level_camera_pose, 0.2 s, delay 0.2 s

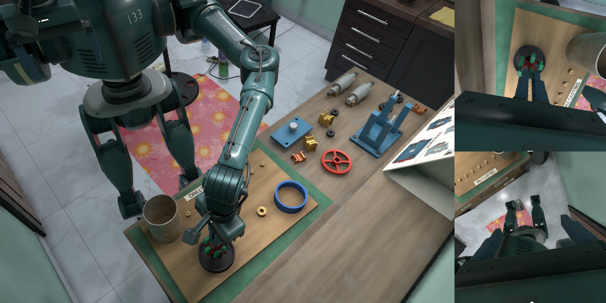R -317 388 510, 0 100 0, -90 0 -43, 110. L -21 676 269, -9 99 -6, -61 0 79, 8. Base. Camera 808, 0 80 60, 100 -1 0
R421597377500600500410500457110 L495669317491599494439500579008 B500500500

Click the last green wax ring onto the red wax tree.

L495669317491599494439500579023
